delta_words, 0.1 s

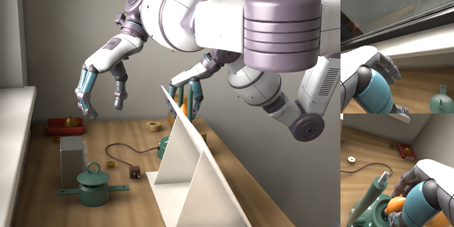R 58 457 1439, 0 100 -1, -91 0 42, 29, tips 21 33 153, 33 82 154, 8 83 154. L -142 325 1061, 0 100 0, 69 0 73, 61, tips 21 -17 153, 33 -99 155, 9 -99 154. Base. Camera 598, 1 30 95, 100 -3 0

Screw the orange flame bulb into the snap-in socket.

R down 1 near 1 tipaway 1 cw 9 close 15t502525493i498488497m500488496 L left 1 open 1t500500500i500500500m500500500 B500500500
